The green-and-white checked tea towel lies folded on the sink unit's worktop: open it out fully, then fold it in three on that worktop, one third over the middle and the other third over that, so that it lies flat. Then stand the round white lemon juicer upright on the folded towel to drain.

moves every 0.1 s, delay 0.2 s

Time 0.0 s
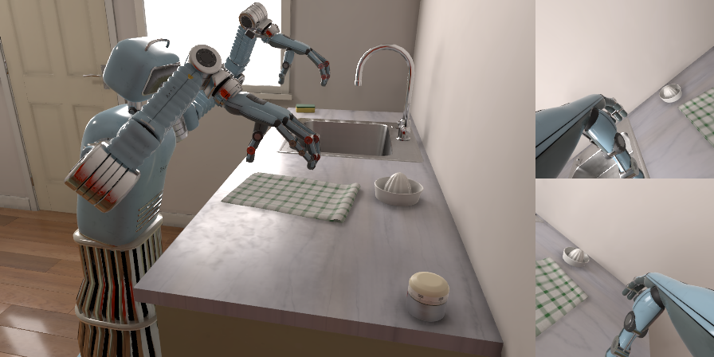C522 R506574456500600500597500477108t516523626i525655627m507655627r489656622l472656603e429567412 L526551576500600500403500523108t516477626i525345627m506345627r489344622l472344603e464558633

hold
R499498500 L499498500
R499493500e501497501 L498493500e502496499
R498486501e502492502 L498486501e502491498
R497481501500500499500e500487503 L498481501500500499500e501486498
R499478500e500484503 L498478500e502483497
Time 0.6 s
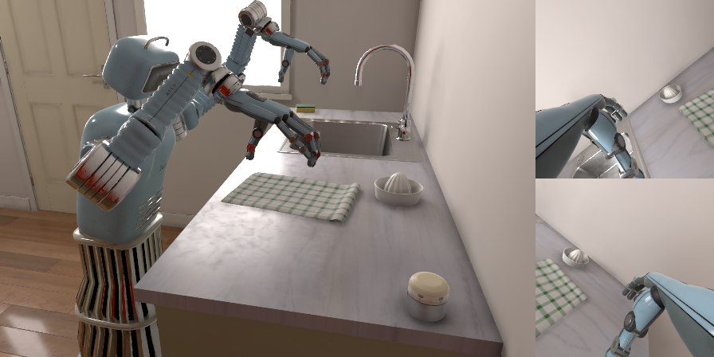C522 R505570456500600500597500477108t516523626i525655627m507655627r489656622l472656603e430565413 L526548577500600500403500523108t516477626i525345627m506345627r489344622l472344603e464556632

R500474500e500480505 L499474500e502480495
R499475500e501481505 L499475500e503481494
R499479500e500483504 L500479500e502483496
R500479500e499481503 L500479500e500481497
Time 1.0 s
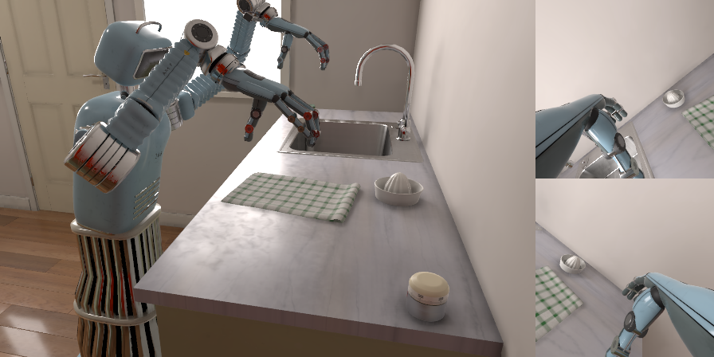C522 R505559456501600500597499478108t516523626i525655627m507655627r489656622l472656603e430557415 L525537577500600500403501523108t516477626i525345627m506345627r489344622l472344603e465547630

R500478500e498480503 L499478500e499480498
R499479500e498481503 L500479500e498480498
R500482500e498483503 L500481499e498482498
R500484500e499485502 L500484500e499485499
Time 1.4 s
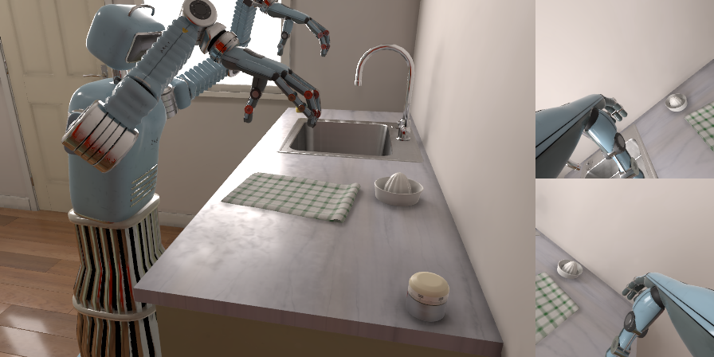C522 R505550456501600500597499478108t516523626i525655627m507655627r489656622l472656603e429548416 L525527577500600500403500523108t516477626i525345627m506345627r489344622l472344603e465538629

R500482500e499484502 L500482500e499484499
R500479500e499481503 L500479500e499481498
R500479500e499481503 L499479500e499481498
R500480500e499481503 L500480500e499481498
